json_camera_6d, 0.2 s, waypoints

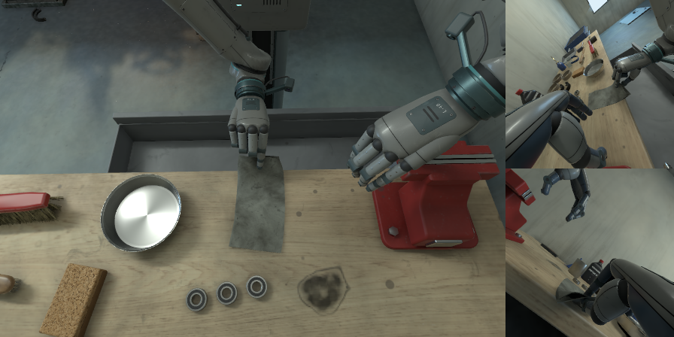R 12 -10 566, 3 95 31, -2 31 -95, 0, tips 15 38 122, 17 51 120, 7 33 70, -8 29 64, -17 31 56. L 190 -17 430, 4 44 90, 94 -33 12, 60, tips 15 -10 122, 21 -85 123, 4 -85 123, -13 -85 119, -28 -87 105. Camera 1438, -4 -43 -90
{"right": {"position": [0.012, -0.010, 0.566], "rotation": [1.000, -0.019, -0.023, -0.016, 0.315, -0.949], "gripper": 0.000, "thumb": [0.015, 0.038, 0.122], "index": [0.017, 0.051, 0.120], "middle": [0.007, 0.033, 0.070], "ring": [-0.008, 0.029, 0.064], "little": [-0.017, 0.031, 0.056]}, "left": {"position": [0.190, -0.017, 0.430], "rotation": [-0.348, -0.838, 0.420, 0.937, -0.328, 0.121], "gripper": 0.060, "thumb": [0.015, -0.010, 0.122], "index": [0.021, -0.085, 0.123], "middle": [0.004, -0.085, 0.123], "ring": [-0.013, -0.085, 0.119], "little": [-0.028, -0.087, 0.105]}}

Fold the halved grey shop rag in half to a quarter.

{"right": {"position": [0.012, -0.018, 0.573], "rotation": [0.999, -0.020, -0.025, -0.017, 0.331, -0.943], "gripper": 0.000, "thumb": [0.019, 0.067, 0.106], "index": [0.023, 0.025, 0.105], "middle": [0.007, 0.032, 0.070], "ring": [-0.008, 0.029, 0.063], "little": [-0.016, 0.031, 0.057]}, "left": {"position": [0.190, -0.017, 0.430], "rotation": [-0.348, -0.838, 0.420, 0.937, -0.328, 0.121], "gripper": 0.060, "thumb": [0.015, -0.010, 0.122], "index": [0.021, -0.085, 0.123], "middle": [0.004, -0.085, 0.123], "ring": [-0.013, -0.086, 0.119], "little": [-0.028, -0.087, 0.105]}}
